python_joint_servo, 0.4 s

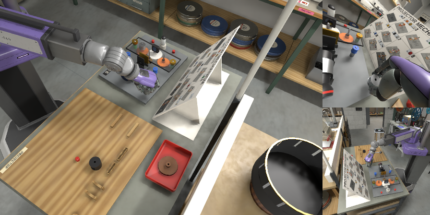R joints -38 87 95 19 -54 -32, 536 465 68, 0 0 -100, 44 90 0, 24, tips 15 28 122, 24 67 123, 6 68 123, -8 29 69, -16 30 59. Torso joints 662. Base. Camera 1033 111 842, -42 37 -83, 59 80 6
arm.servo_j([-0.669, 1.514, 0.095, 0.332, -0.941, -0.567])
arm.gripper.move(0.024)
arm.move_thumb(0.015, 0.028, 0.122)
arm.move_index(0.024, 0.067, 0.123)
arm.move_middle(0.006, 0.068, 0.123)
arm.move_ring(-0.008, 0.029, 0.069)
arm.move_little(-0.016, 0.030, 0.059)
torso.move(0.662)
base.move(0.000, 0.000, 0.000)

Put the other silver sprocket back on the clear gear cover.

arm.servo_j([-0.684, 1.547, 0.094, 0.316, -0.968, -0.538])
arm.gripper.move(0.010)
arm.move_thumb(0.016, 0.041, 0.117)
arm.move_index(0.023, 0.059, 0.121)
arm.move_middle(0.006, 0.059, 0.120)
arm.move_ring(-0.008, 0.028, 0.064)
arm.move_little(-0.016, 0.031, 0.057)
